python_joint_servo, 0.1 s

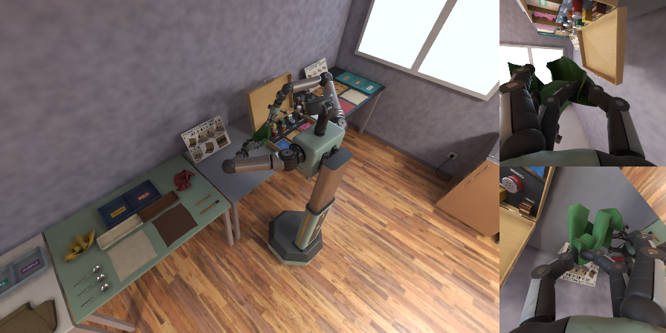R joints 124 31 -108 109 -66 17 40, 544 -76 463, 22 19 -96, -66 76 0, 0, tips 0 -12 144, 23 77 145, 0 4 142, -23 78 145. L joints 79 52 -123 102 26 17 -19, 579 64 306, 40 -90 -16, 92 40 1, 0, tips 0 8 145, 23 -77 145, 0 -6 148, -23 -78 145. Torso joints 895. Base. Camera -487 985 1618, 50 -41 -76, -64 -77 -1
right.servo_j([2.173, 0.538, -1.888, 1.906, -1.158, 0.299, 0.707])
right.gripper.move(0.000)
right.move_thumb(0.000, -0.012, 0.144)
right.move_index(0.023, 0.077, 0.145)
right.move_middle(0.000, 0.004, 0.142)
right.move_ring(-0.023, 0.078, 0.145)
left.servo_j([1.376, 0.914, -2.150, 1.772, 0.452, 0.297, -0.333])
left.gripper.move(0.000)
left.move_thumb(0.000, 0.008, 0.145)
left.move_index(0.023, -0.077, 0.145)
left.move_middle(0.000, -0.006, 0.148)
left.move_ring(-0.023, -0.078, 0.145)
torso.move(0.895)
base.move(0.000, 0.000, 0.000)

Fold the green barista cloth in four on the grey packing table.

right.servo_j([2.159, 0.569, -1.896, 1.934, -1.139, 0.268, 0.703])
right.move_thumb(0.000, 0.005, 0.135)
right.move_middle(0.000, -0.017, 0.131)
right.move_ring(-0.023, 0.077, 0.146)
left.servo_j([1.493, 0.977, -2.116, 1.864, 0.207, 0.252, -0.317])
left.move_thumb(0.000, -0.014, 0.133)
left.move_index(0.023, -0.078, 0.145)
left.move_middle(0.000, 0.030, 0.125)
torso.move(0.896)
